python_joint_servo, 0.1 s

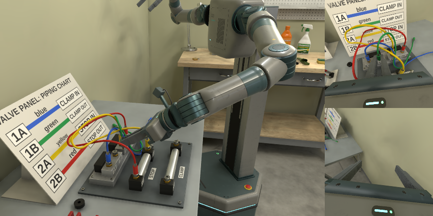R joints 7 81 51 138 -83 94 24, 423 -434 483, 76 14 -64, 30 -94 16, 128. L joints 63 66 -75 61 -41 45 -73, 742 558 120, 64 -50 -58, -61 -79 0, 13. Torso joints 787. Base. Camera 839 1250 549, -28 -87 -41, -95 30 0
right.servo_j([0.116, 1.419, 0.895, 2.413, -1.446, 1.647, 0.421])
right.gripper.move(0.128)
left.servo_j([1.091, 1.156, -1.308, 1.061, -0.709, 0.780, -1.278])
left.gripper.move(0.013)
torso.move(0.787)
base.move(0.000, 0.000, 0.000)

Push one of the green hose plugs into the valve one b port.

right.servo_j([0.117, 1.418, 0.896, 2.414, -1.445, 1.648, 0.422])
left.servo_j([1.114, 1.098, -1.319, 1.028, -0.742, 0.760, -1.247])
left.gripper.move(0.000)
